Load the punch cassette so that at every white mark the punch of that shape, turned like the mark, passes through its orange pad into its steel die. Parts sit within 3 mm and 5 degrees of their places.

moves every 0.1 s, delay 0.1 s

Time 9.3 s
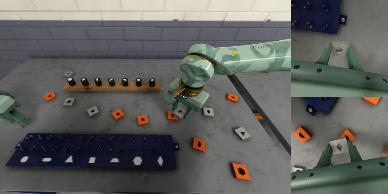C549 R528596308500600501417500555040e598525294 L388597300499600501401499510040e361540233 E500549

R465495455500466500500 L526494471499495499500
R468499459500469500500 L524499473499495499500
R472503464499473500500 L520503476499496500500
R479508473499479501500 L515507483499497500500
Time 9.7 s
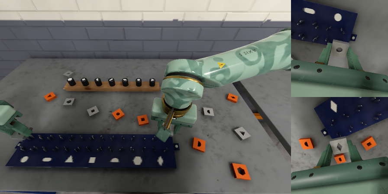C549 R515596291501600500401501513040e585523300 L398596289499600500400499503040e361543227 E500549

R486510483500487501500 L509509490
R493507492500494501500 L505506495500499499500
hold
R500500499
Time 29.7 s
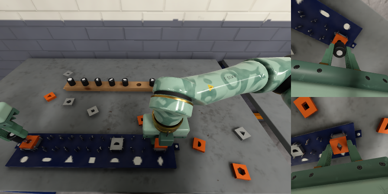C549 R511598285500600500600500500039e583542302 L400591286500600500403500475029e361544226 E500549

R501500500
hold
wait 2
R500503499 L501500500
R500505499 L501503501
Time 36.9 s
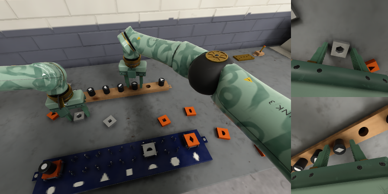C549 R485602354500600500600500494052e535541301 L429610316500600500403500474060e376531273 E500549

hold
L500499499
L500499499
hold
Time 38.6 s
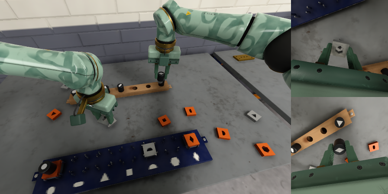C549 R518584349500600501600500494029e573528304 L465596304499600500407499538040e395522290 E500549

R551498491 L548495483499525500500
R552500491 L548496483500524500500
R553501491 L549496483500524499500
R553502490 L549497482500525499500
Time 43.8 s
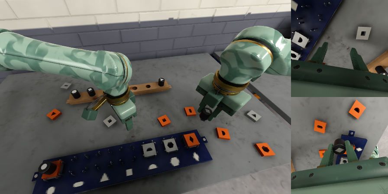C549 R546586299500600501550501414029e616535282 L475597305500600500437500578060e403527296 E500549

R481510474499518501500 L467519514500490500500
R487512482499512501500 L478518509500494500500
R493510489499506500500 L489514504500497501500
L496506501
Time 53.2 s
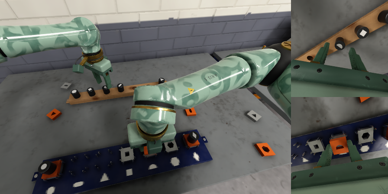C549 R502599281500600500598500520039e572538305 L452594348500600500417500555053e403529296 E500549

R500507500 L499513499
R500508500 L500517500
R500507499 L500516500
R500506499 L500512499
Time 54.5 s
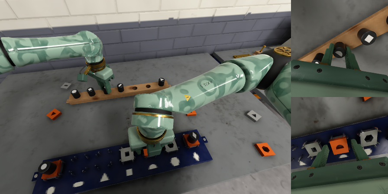C549 R502603281500600500598500521059e571541305 L452602348500600500416500555029e403534297 E500549

R500488500 L500490500500500500492
R505480501 L501480499500501500500
R514474503 L502472497500502500500
R526474507500501500500 L507469490500507500500
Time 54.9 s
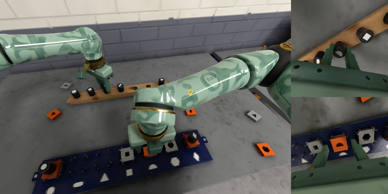C549 R503599281500600500598500521059e573538304 L452598348500600500416500555029e403532296 E500549

R538478509 L515471480500516501500
R547483511500502499500 L521476472500523501500
R551488511 L525481467500527500500
R551493509500502499500 L525486465500528500500
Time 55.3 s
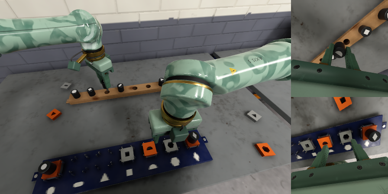C549 R518589286499600500598501519059e590531299 L458587340500600500430499571029e402525295 E500549

R551495507 L526489464500529500500
R552498505500502499500 L527492464499529500500
R553500504500502499500 L527493464499530500500
R553501502500502499500 L527495464499530500500
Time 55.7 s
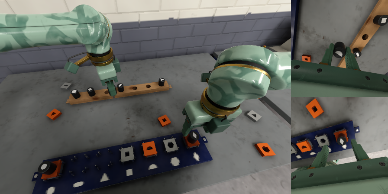C549 R542587290499600500599501516059e618530279 L470582324500600500470499595029e404523296 E500549

R553503500500502499500 L527497463500530500500
R552505498500502499500 L527498463500530500500
R552507496500502499500 L526499464499529500500
R552508495500502499500 L526501464499529500500
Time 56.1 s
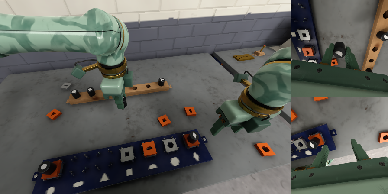C549 R565588290499600500599501513059e633534255 L482580309500600501515499599029e412523299 E500549

R552511493 L527503463500530500500
R551513492500502499500 L526505464500529500500
R550516490 L526508465499528500500
R546519489500502498500 L524511467499527499500e531516508
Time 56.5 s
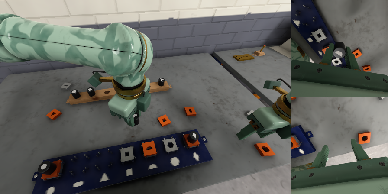C549 R584592288498600500599502511059e638538237 L492582295499600501551500586029e420525302 E500549

R541522490 L521513471500524499500e528520507
R530522492 L516514478500518499500
R518520495500501499500 L509515487500511500500
R509515497e499505493 L504511494500505500500e506507501
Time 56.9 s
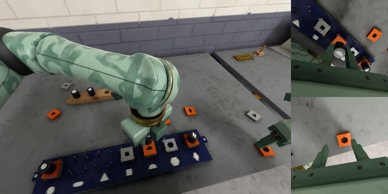C549 R601601284499600500600501509059e638541221 L501588283500600500577500563029e432532305 E500549

L501505497e502505500
hold
hold
hold
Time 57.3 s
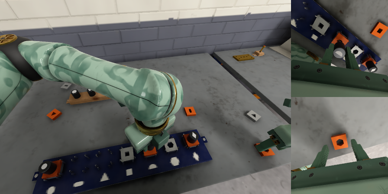C549 R603605283500600500600500508059e638543219 L502591282500600500580500560029e434535306 E500549

hold
hold
L499499500
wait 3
R501503500 L500500500
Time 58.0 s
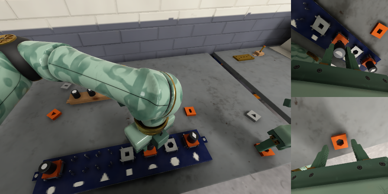C549 R603605283500600500600500508059e638543219 L502591282500600500580500560029e434535306 E500549

R501506501500499500500 L500501501500501500500
R501506501 L500506501
R500506501 L500510500
R500506500 L500511500
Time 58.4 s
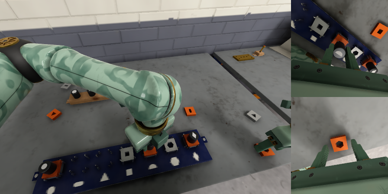C549 R604608284500600500600500509059e638543219 L502593282500600500581500559029e434536306 E500549

R500505500 L500510500
R500504499 L500509499
R500503499 L500507499
R500502499
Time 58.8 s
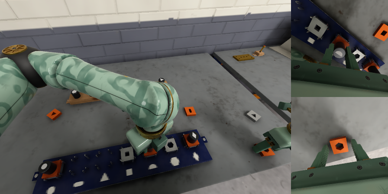C549 R604610284500600500600500509059e638543220 L502598282500600500581500559029e434540306 E500549

L499500500
hold
L500499500
R499499500500500500471 L500500500500500500523
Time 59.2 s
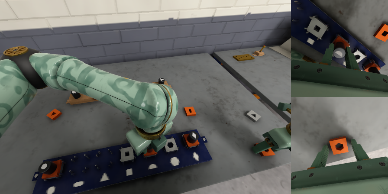C549 R604610284500600500600500509059e638543220 L502599282500600500581500559029e434541306 E500549

hold
hold
hold
R500498500 L500498499
R500492500 L500493499
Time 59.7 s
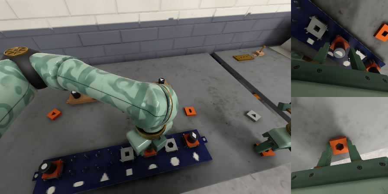C549 R603610284500600500600500509039e638543220 L502599282500600500581500559052e434541306 E500549

R498484500500501500500 L499486500
R490476502500505500500 L496478502500499500500
R481471504500510500500 L492474505500498500500
R472471507500514500500 L480478513500496500500
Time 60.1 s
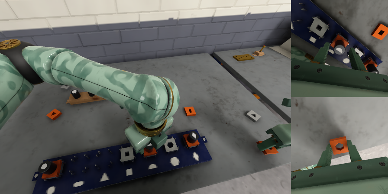C549 R602604285500600501600500506039e638542221 L501593283500600500580500560052e433536306 E500549

R466474508500517501500 L469485522500494500500e461494494
R463478508499518501500 L463490526500492500500
R463482507500518501500 L462494527500492500500
R463486506500518501500 L462495527500492500500
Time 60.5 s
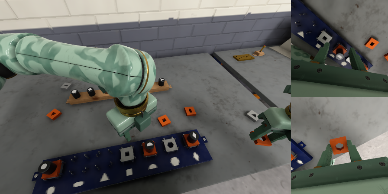C549 R588592287500600500598500483039e638539233 L490586291500600500575500566052e419532303 E500549

R464488505500518501500 L463497526500492501500
R464490504500518500500e489486540 L463498526500492501500
R464492503500518501500e487486538 L462499527500492501500
R464494502500518501500 L462500526500492500500
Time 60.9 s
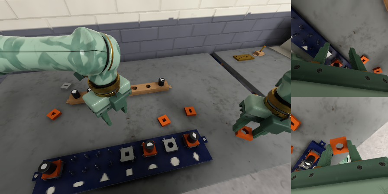C549 R573587290500600500590500457039e634534251 L474584302500600500567500575052e402532296 E500549

R464495501500519501500 L462500526501491500500
R464496500500519501500 L463500527501491500500
R463498499500518501500 L463501526500492501500
R463500499500518501500 L463503526500492501500
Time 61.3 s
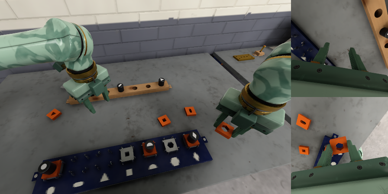C549 R557585290500600500575500433039e626530268 L457584314501600500556500583052e390534288 E500549

R464501498500518501500 L463503526501492500500
R464503496500519501500 L462504527501492500500
R463505495500519501500 L462505526500492500500
R463508494500518501500 L463506526500492500500
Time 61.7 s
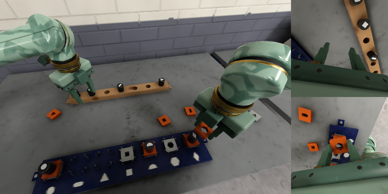C549 R541585289501600500554500416039e614530284 L441586325500600500546500589052e383537282 E500549

R464512494500518501500 L464507526501492501500
R467517494500517502500 L467508523501493501500
R472521493500514501500e471516517 L471509520501494500500
R481521495500510501500 L479511515501495500500
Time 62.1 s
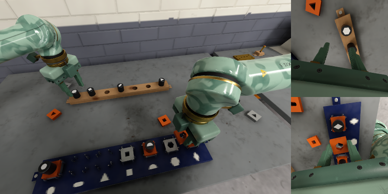C549 R526591286500600500530500405039e599536295 L426589336500600499536501593052e381539280 E500549

R490519497500505501500 L487510510
R497512498 L495506505501499501500
hold
hold
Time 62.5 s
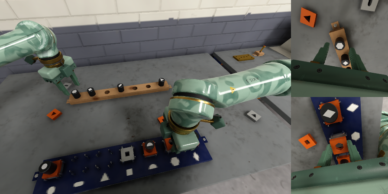C549 R520599285500600500521500402039e592541299 L419593341500600500532500595052e381542280 E500549

hold
R501502500 L500503499
R501504501 L500507499
R500506500 L500513499
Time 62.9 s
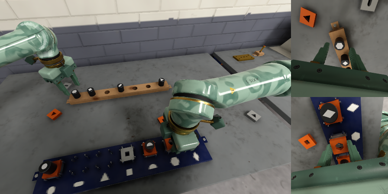C549 R520600285500600500521500402039e593542298 L419595341500600500531500595052e381543280 E500549

R500508500 L500517500
R500508500 L500516500
R500506499 L500513499
hold
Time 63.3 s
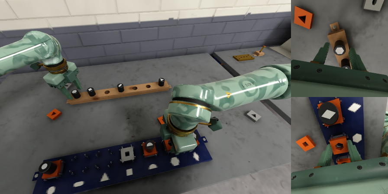C549 R520603285500600500521500402039e593543298 L419601341500600500531500595052e381545280 E500549

hold
L500499500
L500500500
R500500500500500500521 L500500500500500500469
hold
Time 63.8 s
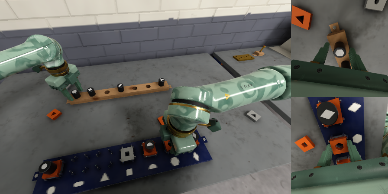C549 R520603285500600500521500402039e592544298 L419602341500600500531500595052e381546279 E500549

hold
hold
R501498499 L500498499
R501492499 L500491499
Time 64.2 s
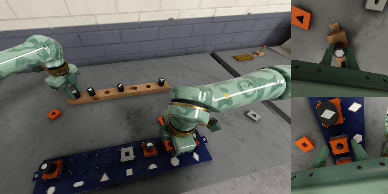C549 R520603285500600500521500402060e592544298 L419602341500600500531500595030e381546279 E500549

R501485500 L500482499
R505478501 L503471498500499500500
R512472503500499500500 L509463495500498500500
R525472507500497500500 L523462487500495500500
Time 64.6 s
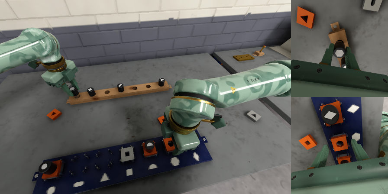C549 R521597286500600500521500402060e594540298 L419596341500600500531500595030e381543279 E500549

R536476511500496500500 L535466480499493500500
R542481513500496499500 L544473476499491500500
R543487514500496499500 L546480475499490500500
R544491515500496499500 L547484473499489500500
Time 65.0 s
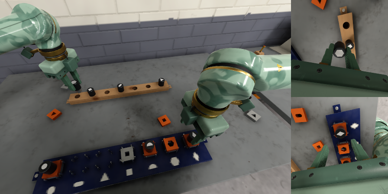C549 R537586291499600500527500404060e612532285 L434581332500600501519499598030e384533283 E500549

R545493514500495499500 L549486472499489500500
R546496514501495499500 L550489472500489500500
R546498515501495499500 L549491473500490499500
R545500516500496499500 L549494472499489499500
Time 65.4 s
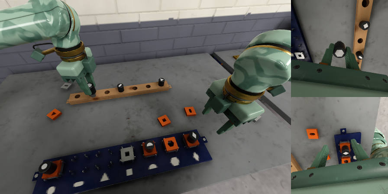C549 R554584297499600500533500406060e623531273 L452576323499600501505499600030e390527287 E500549

R545502515500496499500 L550496472499489500500
R546504515500495499500 L550498472499489500500
R547506515500495499500 L551499471500489499500
R546508515500496499500 L550501472500489499500
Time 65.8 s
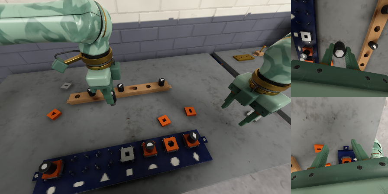C549 R573584304499600500539500408060e632533259 L473575311499600500489500599030e404519295 E500549

R545510514500496499500 L549503472500489499500e545490513
R544512514500495499500 L548505473499489499500e547494511
R544515515500495499500 L549508472499489500500
R542518514501496499500 L549511473500490500500
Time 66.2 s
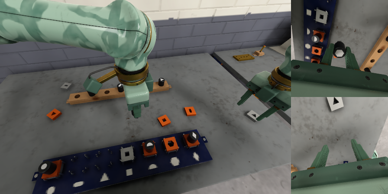C549 R592588310499600500546500411060e635535250 L494576300499600500473500596030e423514300 E500549

R541521513501496499500 L547515473500490499500
R535523511500497499500 L541519476500491499500
R528525510500497499500 L534522481500492499500
R517523506 L522521488500495499500
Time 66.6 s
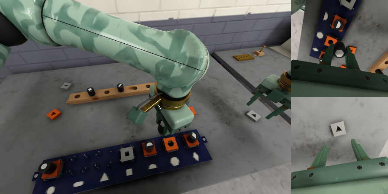C549 R609597316499600500551500414060e636538247 L514583289499600500459499591030e445513301 E500549

R509519503e500500501 L512519492
R503510501 L505511496500499499500
R500503500
L500499499
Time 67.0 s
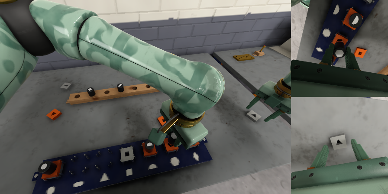C549 R614605318499600500552500415060e635538248 L520591286499600500455499589030e453517301 E500549

hold
hold
R500502500500499500500 L499501500
R500505501 L499503500500501500500
R500507501 L499507500
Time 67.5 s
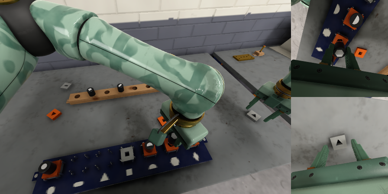C549 R614605318499600500552500415060e635538248 L520591286500600500454500589030e453517302 E500549

R500506501 L499510500
R500505500 L500511499
R500505499 L500511499
R500505499 L500509499e499511503
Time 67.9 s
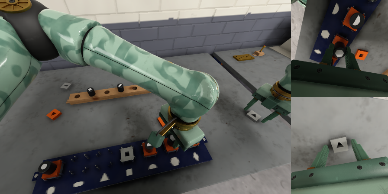C549 R614609318499600500553500415060e635539249 L520596286500600500455500589030e453521302 E500549

R500504499 L500507500e500509502
hold
L499500499
hold
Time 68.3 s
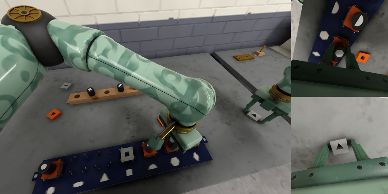C549 R614610318499600500553500415060e635539249 L520598286500600500455500589030e453523303 E500549

R499499500
hold
hold
hold
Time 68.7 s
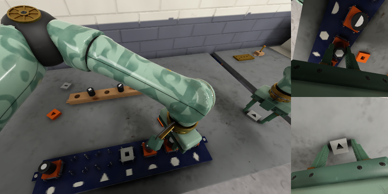C549 R614610318499600500553500415060e635539249 L520599286500600500455500589030e453523303 E500549

R499499500
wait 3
R500499499500500500471 L500500499500500500531
hold
hold
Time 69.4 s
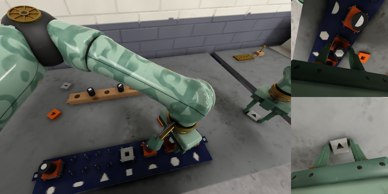C549 R614610318499600500553500415039e635539249 L520599286500600500455500589060e453523303 E500549

hold
R499496499500499499500 L500496500
R497489499 L500490500
R489483496500497500500 L498482500
R478480492500493500500 L495475501500499500500
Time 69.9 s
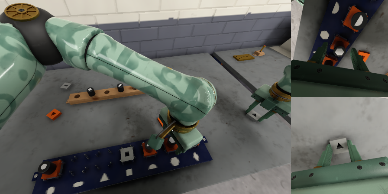C549 R613608318500600500553500415039e635539249 L520597286500600500455500589061e453522303 E500549

R466480489500488500500 L487476507500497500500
R458482486500486500500 L474484514500494500500
R454483485500485501500 L465490519500492500500
R452484484500484501500 L462493521500491500500
